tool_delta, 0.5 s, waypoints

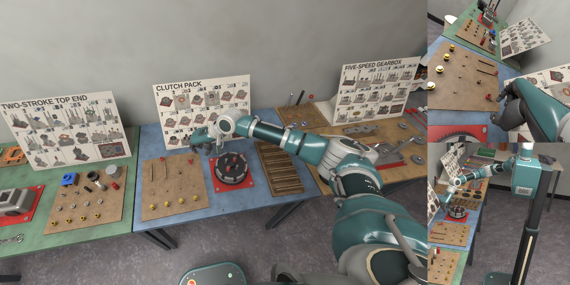R -53 619 414, 0 100 1, -98 0 22, 14, tips 15 26 124, 15 68 126, 7 43 73, -10 41 65, -22 39 59. Base. Head -11 53. Camera 1525, 0 80 60, 100 0 0

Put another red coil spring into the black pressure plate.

R507554537501500481501t500500500i500499500m500500500r500500500l500500500 B500500500
